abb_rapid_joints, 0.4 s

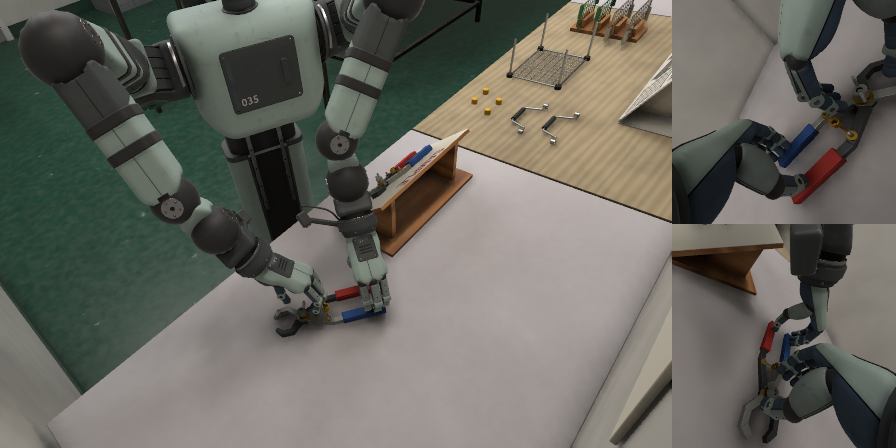R joints 128 12 12 111 -15 -1 -62, 477 -90 43, 0 0 -100, 51 86 0, 36, tips 12 15 104, 18 63 105, 3 64 105, -11 64 102. L joints 121 -4 37 106 35 20 6, 507 17 26, 1 0 -100, -99 13 -1, 37, tips 12 -14 104, 17 -64 106, 3 -64 105, -10 -65 102. Torso joints 730. Base. Camera 966 -157 675, -69 21 -69, 39 92 -11
T_ROB_R: MoveAbsJ [128.4,12.5,12.0,111.1,-15.4,-0.8,-61.5], vmax, fine, tool0;
T_ROB_R: g_MoveTo 35.5;
T_ROB_R: Set_thumb [12.3,15.2,104.4];
T_ROB_R: Set_index [17.8,63.1,104.9];
T_ROB_R: Set_middle [3.4,63.6,105.0];
T_ROB_R: Set_ring [-10.6,63.6,102.2];
T_ROB_L: MoveAbsJ [120.9,-4.1,37.4,105.6,35.5,19.6,6.4], vmax, fine, tool0;
T_ROB_L: g_MoveTo 37.0;
T_ROB_L: Set_thumb [12.0,-14.5,104.3];
T_ROB_L: Set_index [17.4,-63.9,105.7];
T_ROB_L: Set_middle [3.3,-64.3,105.4];
T_ROB_L: Set_ring [-10.4,-64.8,102.2];
Set_torso [729.7];
Set_base [0.0,0.0,0.0];

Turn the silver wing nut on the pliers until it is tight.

T_ROB_R: MoveAbsJ [119.6,9.1,8.3,87.3,-31.3,-42.7,-92.0], vmax, fine, tool0;
T_ROB_R: g_MoveTo 35.4;
T_ROB_R: Set_thumb [12.4,16.1,104.3];
T_ROB_R: Set_index [17.8,62.3,104.9];
T_ROB_R: Set_middle [3.9,63.4,105.0];
T_ROB_R: Set_ring [-10.5,64.0,102.1];
T_ROB_L: MoveAbsJ [119.7,-4.5,36.9,105.0,35.4,19.4,6.3], vmax, fine, tool0;
T_ROB_L: g_MoveTo 39.5;
T_ROB_L: Set_thumb [14.5,-13.4,104.5];
T_ROB_L: Set_index [17.7,-66.6,105.5];
T_ROB_L: Set_middle [3.3,-64.9,106.0];
T_ROB_L: Set_ring [-10.4,-64.7,102.2];
